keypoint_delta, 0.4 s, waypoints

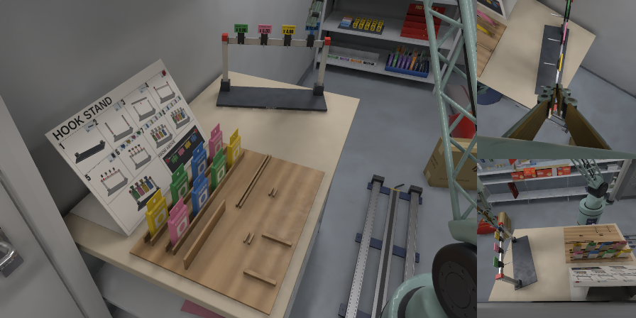R 261 378 1204, -15 99 1, 6 0 100, 3. Base. Camera 1529, 1 64 76, 100 -1 0

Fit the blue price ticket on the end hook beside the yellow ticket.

R500520497501500506500500497 B500500500
